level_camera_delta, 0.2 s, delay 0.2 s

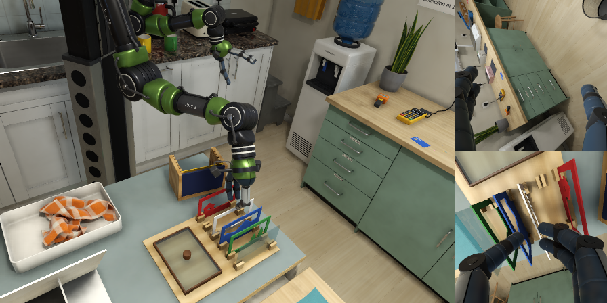R 101 637 620, -1 100 1, -34 -1 94, 18, tips 0 -18 146, 12 17 146, -12 18 147. L 115 541 1265, 75 61 -27, -57 79 20, 126, tips 0 75 145, 12 -74 147, -12 -74 147. Base. Camera 779, 7 60 79, 99 -12 0

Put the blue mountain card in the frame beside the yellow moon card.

R517520471499494499501t500500500i500500500m500500500 L500500500i500500500m500500500 B500500500
